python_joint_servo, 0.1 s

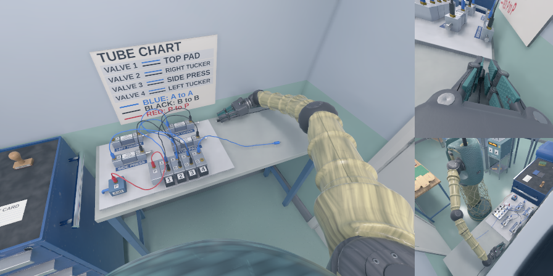R joints 74 38 70 37 -3 -82 63, 907 -364 30, 1 93 -37, 100 -1 0, 14. Torso joints 766. Base. Head -18 47. Camera 125 -26 764, 65 -21 -73, -31 -95 0
arm.servo_j([1.289, 0.670, 1.216, 0.647, -0.048, -1.434, 1.092])
arm.gripper.move(0.014)
torso.move(0.766)
base.move(0.000, 0.000, 0.000)
head.move(-0.314, 0.820)

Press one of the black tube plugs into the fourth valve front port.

arm.servo_j([1.324, 0.708, 1.206, 0.726, -0.060, -1.402, 1.087])
arm.gripper.move(0.000)
